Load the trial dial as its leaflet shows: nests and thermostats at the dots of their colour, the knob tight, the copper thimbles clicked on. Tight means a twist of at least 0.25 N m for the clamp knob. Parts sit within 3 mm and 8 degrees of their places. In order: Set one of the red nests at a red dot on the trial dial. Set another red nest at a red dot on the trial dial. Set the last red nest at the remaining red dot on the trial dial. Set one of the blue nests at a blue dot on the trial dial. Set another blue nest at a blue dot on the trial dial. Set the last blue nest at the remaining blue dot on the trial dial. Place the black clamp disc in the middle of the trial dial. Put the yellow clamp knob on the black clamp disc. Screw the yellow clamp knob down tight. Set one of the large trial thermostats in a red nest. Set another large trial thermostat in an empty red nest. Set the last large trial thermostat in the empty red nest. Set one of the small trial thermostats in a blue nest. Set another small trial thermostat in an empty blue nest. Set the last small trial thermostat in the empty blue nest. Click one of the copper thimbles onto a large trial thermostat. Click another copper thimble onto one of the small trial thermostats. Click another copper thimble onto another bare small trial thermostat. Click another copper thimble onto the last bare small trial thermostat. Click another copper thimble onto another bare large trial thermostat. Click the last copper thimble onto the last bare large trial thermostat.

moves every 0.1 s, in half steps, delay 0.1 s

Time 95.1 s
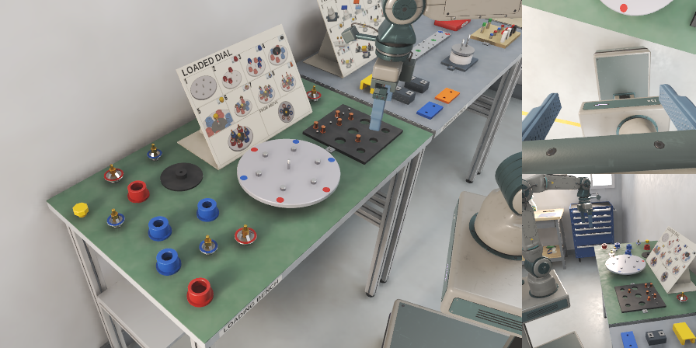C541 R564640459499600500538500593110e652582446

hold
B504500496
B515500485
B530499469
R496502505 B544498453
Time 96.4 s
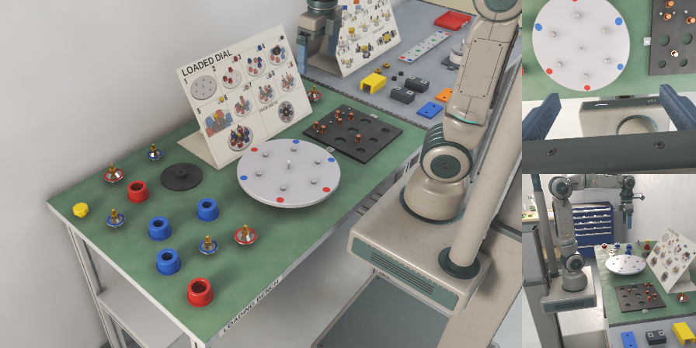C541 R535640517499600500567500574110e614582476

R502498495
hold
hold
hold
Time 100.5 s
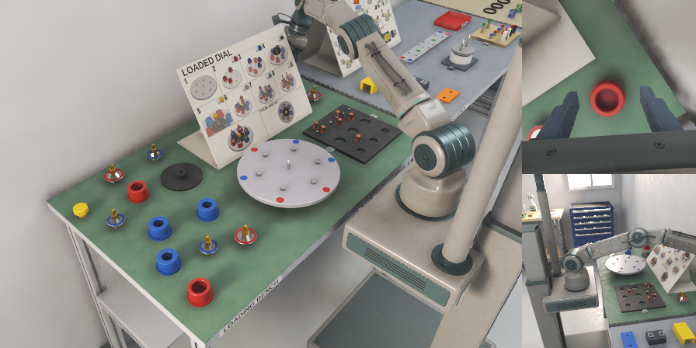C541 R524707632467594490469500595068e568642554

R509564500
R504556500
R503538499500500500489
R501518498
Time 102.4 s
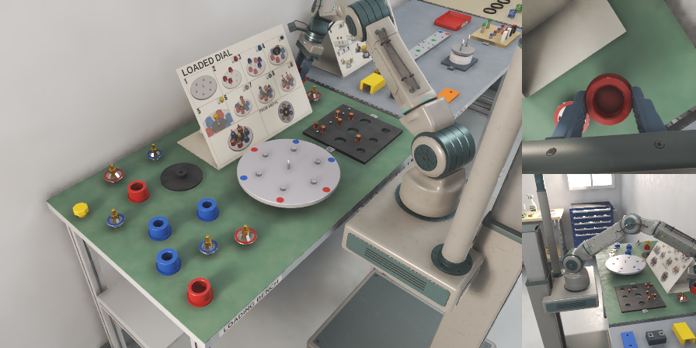C541 R540704618467594490470499595047e574616539

R573448395e537406411
R566450387e541412407
R558452384
R545454378
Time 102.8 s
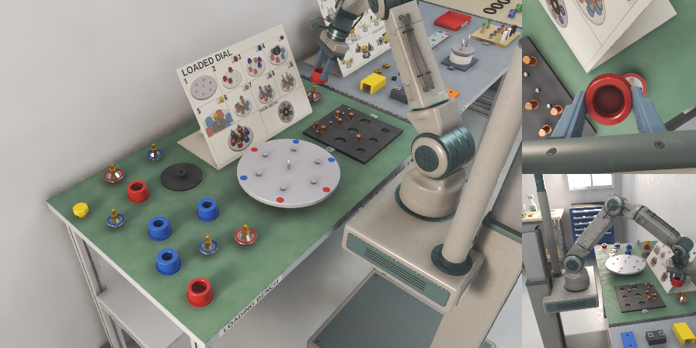C541 R554694596467594490470499595047e582598520

R532456374
R514460370
R498464370
R477470369
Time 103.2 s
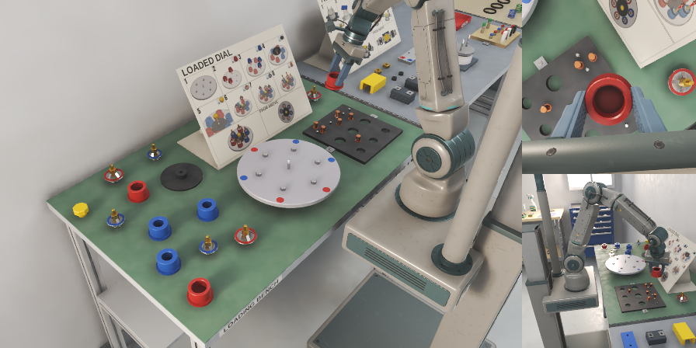C541 R559685570467594490470499595047e595586498

R460476373
R439482381
R426490391
R411498399
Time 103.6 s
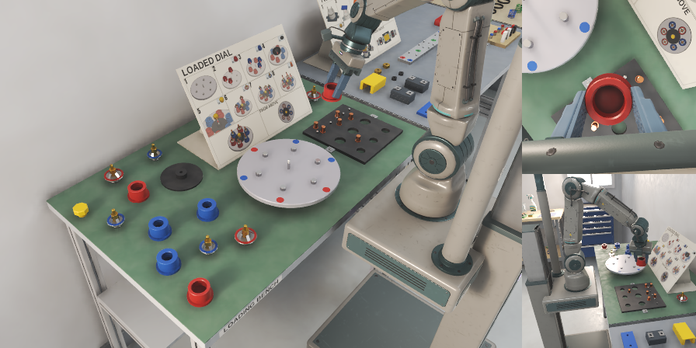C541 R549681545467594490470499595047e607582483

R403506407
R395514416
R391524425
R388536437
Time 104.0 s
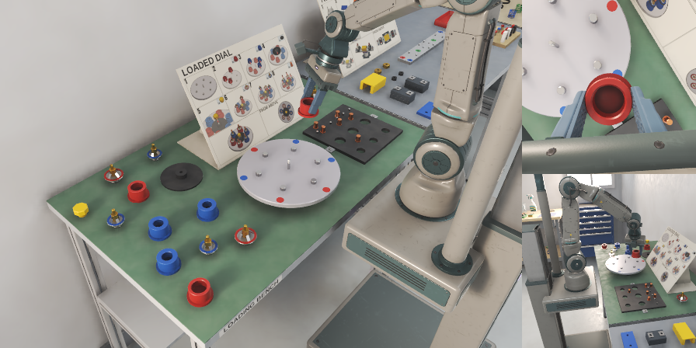C541 R529683527468594490469500595047e602583483

R390546447
R404560460
R425568471
R455562484
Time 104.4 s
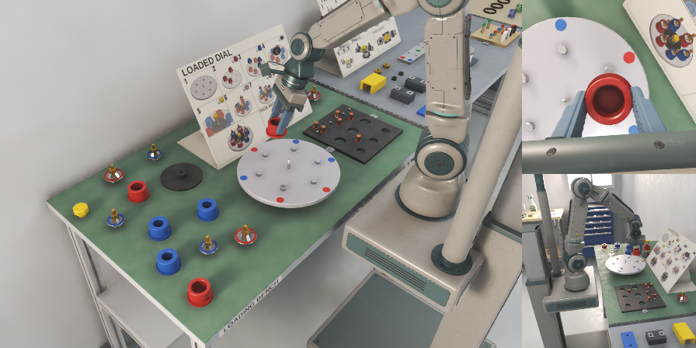C541 R508693517468594489469500595047e586586488

R476546494
R493526501
hold
hold
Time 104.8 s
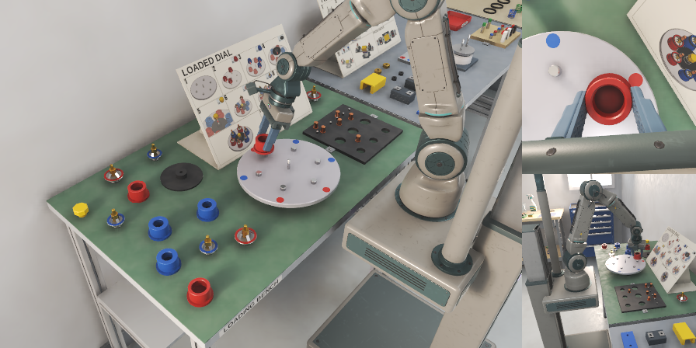C541 R503702515467594489469500595047e580588490

hold
R502498501
R505498502
R507502503
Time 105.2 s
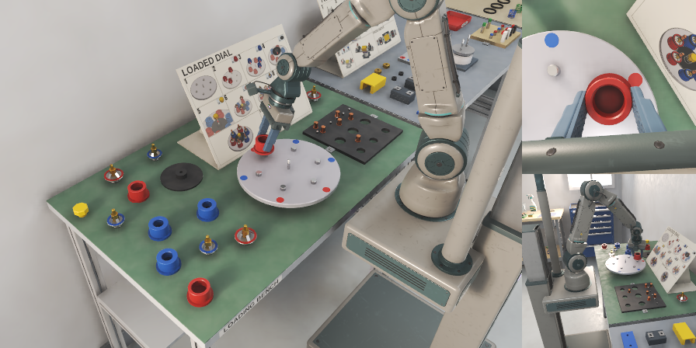C541 R504702515467594489469500595047e581588490

R505506502
R502508501
R500510500
R502510501
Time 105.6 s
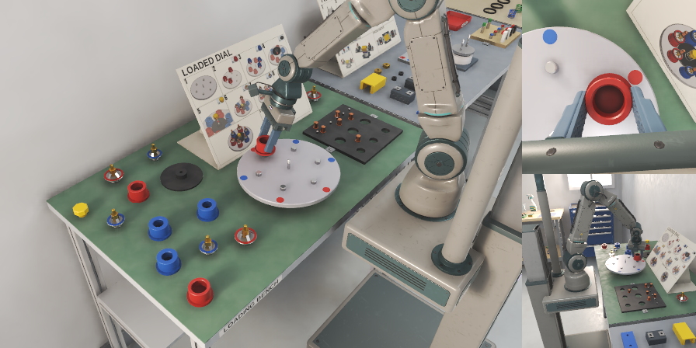C541 R504703516467594489469500595047e580588490

R502510501
R502508501
R500510500
R500510500
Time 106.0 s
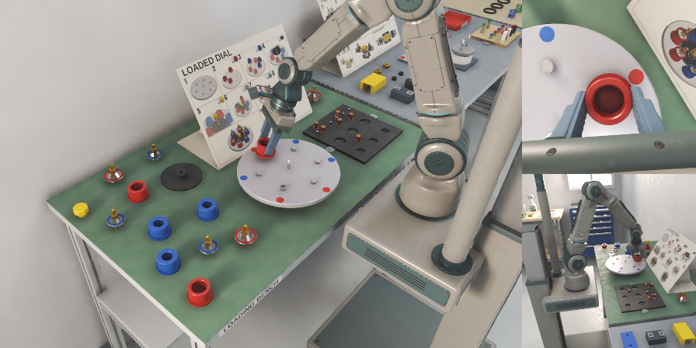C541 R504705516467594489469500595047e579589491

R500510500
R500508500
R500510500
hold
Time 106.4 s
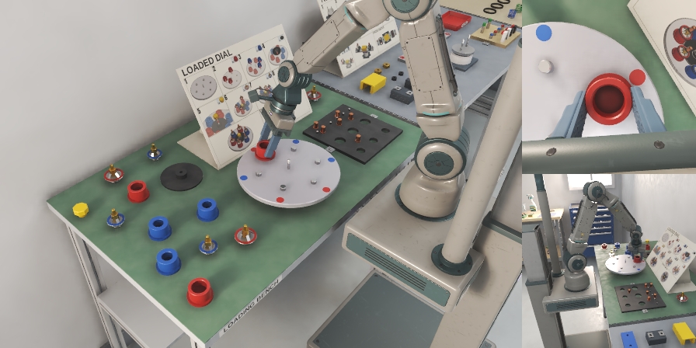C541 R504707516467594489469500595047e578589492

R500504500
hold
hold
R500500500501500498510
hold
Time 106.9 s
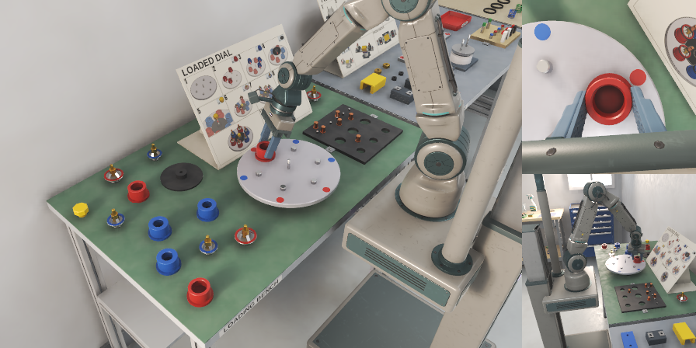C541 R504708516467594490469500595049e577590492

R500500500500500500500
hold
hold
hold
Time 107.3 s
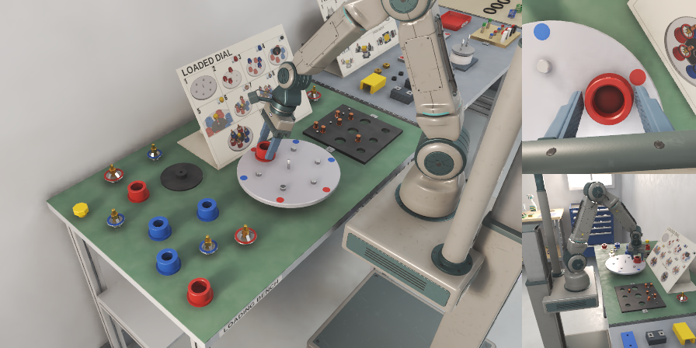C541 R504708516467594490470500595057e577590492

R500480500
R502456501500500500511
R508426497499506497500
R517410497499514493500
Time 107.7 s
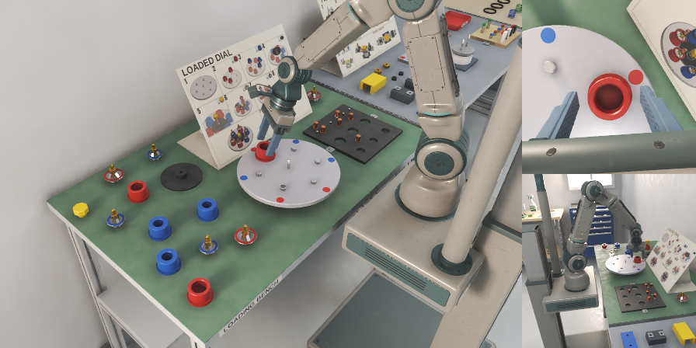C541 R505700515468594490471500596068e582587489

R534406493501530483500
R552416492501548474500
R559438489500558470500
R559460489499560467500
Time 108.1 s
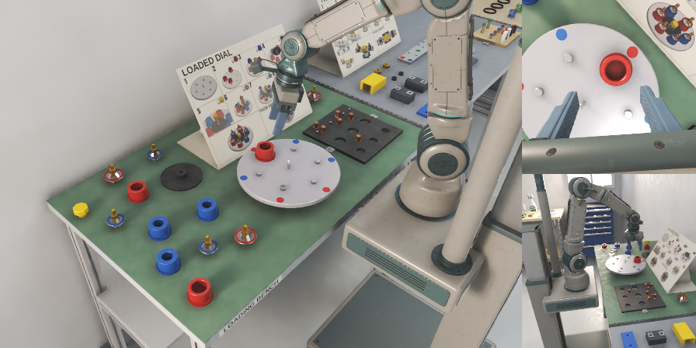C541 R514683513480598497500503600068e596583482

R555480489500556470500
R549490489501548474500
R539502491499534482500
R527510492499522488500
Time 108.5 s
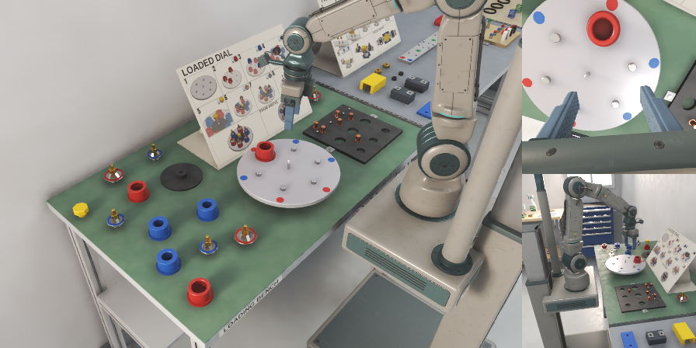C541 R524680511497600500534500594068e599583480

R515510496499510493500
hold
hold
hold
B499500502
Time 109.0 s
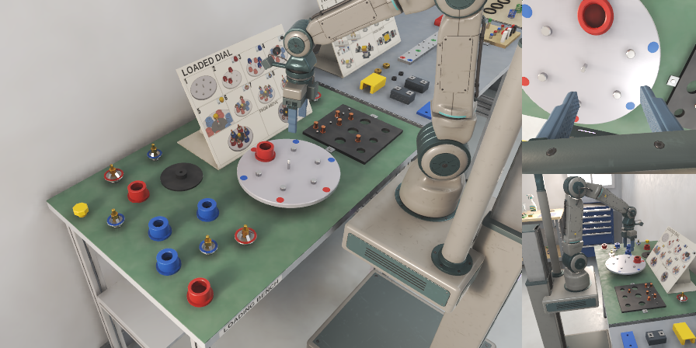C541 R526681511500600500538500593068e598583480

B497500509
B494500520
B490500532
B486499542
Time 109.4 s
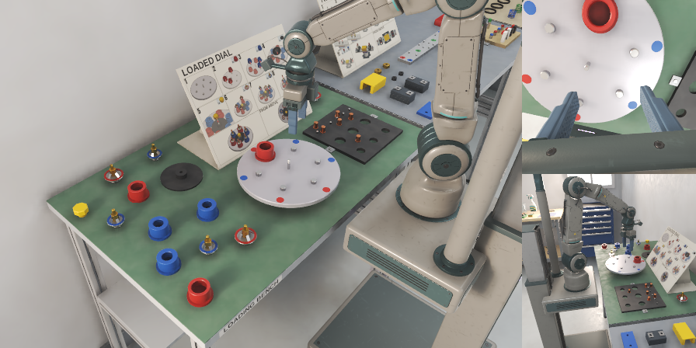C541 R526681507500600500535500594068e599583478

R501498498 B483499551
B481499559
R499500497 B479499566
B476498573
